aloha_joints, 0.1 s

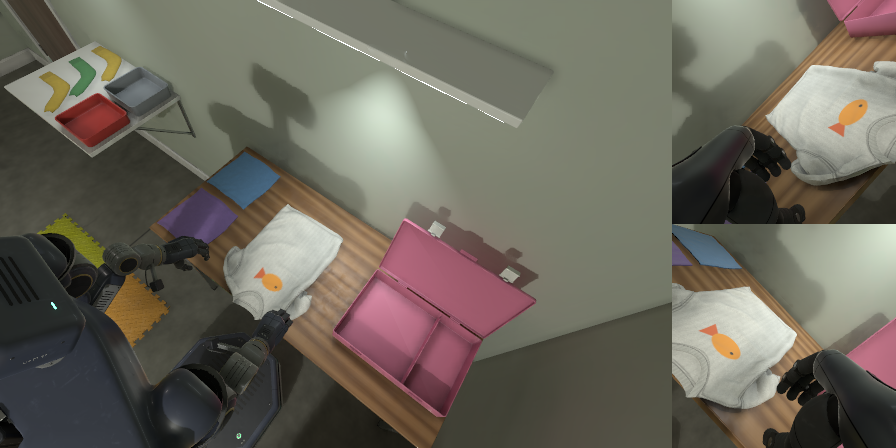R joints -1 -42 -4 144 6 -57 -13, 280 -154 152, 15 2 -99, 96 23 15, 40, tips 15 19 124, 21 74 125, 4 74 125, -12 75 122, -28 77 109. L joints 1 -32 4 144 16 -71 -19, 292 173 161, 11 -2 -99, -96 26 -11, 41, tips 15 -19 125, 21 -74 125, 4 -75 125, -12 -75 121, -28 -77 109. Torso joints 605. Base. Camera 187 -383 1161, 43 25 -87, 59 -81 6
[0.021, -0.565, 0.070, 2.516, 0.273, -1.236, -0.326, 0.42, 0.015, -0.019, 0.125, 0.021, -0.074, 0.125, 0.004, -0.075, 0.125, -0.012, -0.075, 0.121, -0.028, -0.077, 0.109, -0.011, -0.741, -0.068, 2.517, 0.097, -0.998, -0.219, 0.42, 0.015, 0.019, 0.124, 0.021, 0.074, 0.125, 0.004, 0.074, 0.125, -0.012, 0.075, 0.122, -0.028, 0.077, 0.109, 0.605, 0.000, 0.000, 0.000]

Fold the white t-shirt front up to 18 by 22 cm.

[0.022, -0.584, 0.071, 2.526, 0.277, -1.224, -0.330, 0.42, 0.015, -0.018, 0.125, 0.021, -0.075, 0.125, 0.004, -0.075, 0.125, -0.012, -0.075, 0.121, -0.027, -0.077, 0.110, -0.013, -0.762, -0.069, 2.526, 0.097, -0.982, -0.220, 0.42, 0.015, 0.019, 0.124, 0.021, 0.074, 0.125, 0.004, 0.075, 0.125, -0.012, 0.075, 0.122, -0.028, 0.077, 0.109, 0.605, 0.003, 0.000, 0.000]
